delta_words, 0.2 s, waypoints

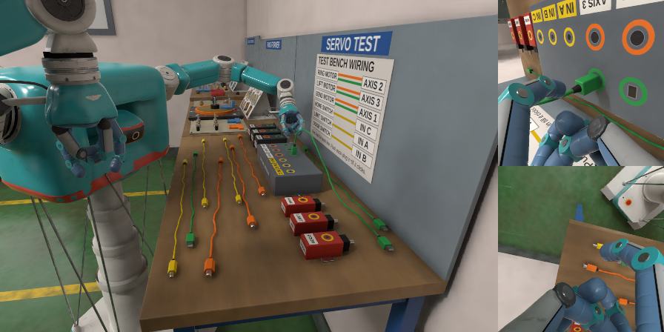R -220 169 372, 0 100 0, 38 0 93, 0, tips 0 26 79, 32 0 123, 0 32 123, 15 0 93. L 160 306 1009, 6 66 -75, -72 55 42, 0, tips 0 -25 80, 28 0 123, 0 -28 123, 15 0 94. Base. Camera 1256, 0 39 92, 100 0 0

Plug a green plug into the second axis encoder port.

R tipaway 0t500497506i500500500m500500500r503500492 L right 3 up 7 away 19 tipaway 6 cw 1 tipright 1t500502505i500500500m500500500r504500493 B500500500
